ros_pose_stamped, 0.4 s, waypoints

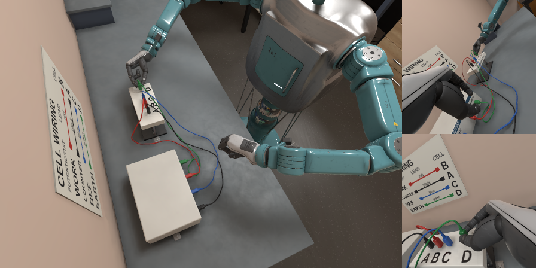R 643 -249 1024, 34 84 -42, 92 -39 -2, 1, tips 16 35 124, 16 57 125, 7 45 62. L 546 185 1046, 15 -31 -94, -42 84 -34, 13, tips 15 -27 125, 15 -66 125, 7 -44 74. Base. Camera 832 374 1711, -33 -38 -87, -81 58 6
right_pose: {position: {x: 0.6435, y: -0.2490, z: 1.0240}, orientation: {x: -0.707, y: -0.460, z: -0.443, w: 0.305}}
right_gripper: {position: 0.0010}
right_thumb: {thumb_x: 0.0159, thumb_y: 0.0351, thumb_z: 0.1235}
right_index: {index_x: 0.0159, index_y: 0.0573, index_z: 0.1254}
right_middle: {middle_x: 0.0068, middle_y: 0.0449, middle_z: 0.0625}
left_pose: {position: {x: 0.5465, y: 0.1851, z: 1.0464}, orientation: {x: -0.224, y: 0.959, z: -0.169, w: 0.041}}
left_gripper: {position: 0.0130}
left_thumb: {thumb_x: 0.0149, thumb_y: -0.0271, thumb_z: 0.1247}
left_index: {index_x: 0.0154, index_y: -0.0663, index_z: 0.1251}
left_middle: {middle_x: 0.0066, middle_y: -0.0438, middle_z: 0.0742}
base: {forward: 0.0000, left: 0.0000, turn_left: 0.000}

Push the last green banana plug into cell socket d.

right_pose: {position: {x: 0.6429, y: -0.2485, z: 1.0132}, orientation: {x: -0.707, y: -0.460, z: -0.441, w: 0.305}}
right_gripper: {position: 0.0001}
right_thumb: {thumb_x: 0.0201, thumb_y: 0.0591, thumb_z: 0.1136}
right_index: {index_x: 0.0209, index_y: 0.0332, index_z: 0.1144}
right_middle: {middle_x: 0.0067, middle_y: 0.0450, middle_z: 0.0624}
left_pose: {position: {x: 0.5464, y: 0.1852, z: 1.0461}, orientation: {x: -0.225, y: 0.959, z: -0.169, w: 0.041}}
left_gripper: {position: 0.0127}
left_thumb: {thumb_x: 0.0147, thumb_y: -0.0272, thumb_z: 0.1247}
left_index: {index_x: 0.0153, index_y: -0.0661, index_z: 0.1250}
left_middle: {middle_x: 0.0065, middle_y: -0.0438, middle_z: 0.0744}
